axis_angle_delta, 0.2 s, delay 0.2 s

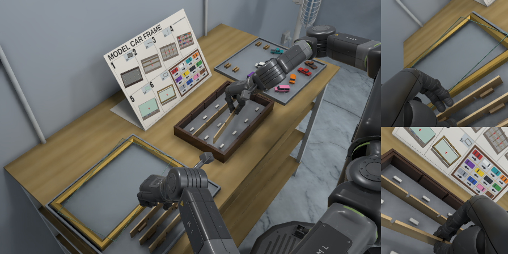R 461 -116 77, 0 -1 -100, 99 -16 0, 1, tips 15 36 125, 23 50 126, 7 54 125, -10 41 62, -21 40 56. L 458 334 93, 0 -1 -100, -99 10 0, 16, tips 15 -31 124, 23 -62 126, 6 -62 125, -10 -40 66, -22 -39 59. Base. Camera 129 701 868, 38 -60 -71, -85 -52 -1

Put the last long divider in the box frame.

right position: 0.1 0.1 -0.9; rotation: -0.23 0.04 -0.97 8.1; gripper: 0.0; thumb: 0.2 0.7 -0.2; index: 0.0 0.1 0.0; middle: 0.0 -0.2 -0.1; ring: 0.0 0.0 -0.1; little: 0.0 0.0 0.0
left position: 0.0 0.0 0.0; rotation: 0.93 0.37 -0.07 0.1; gripper: 1.6; thumb: 0.0 0.0 0.0; index: 0.1 0.0 0.0; middle: 0.0 0.0 0.0; ring: 0.0 0.0 -0.1; little: 0.0 0.0 0.0
base: 0.0 0.0 0.0
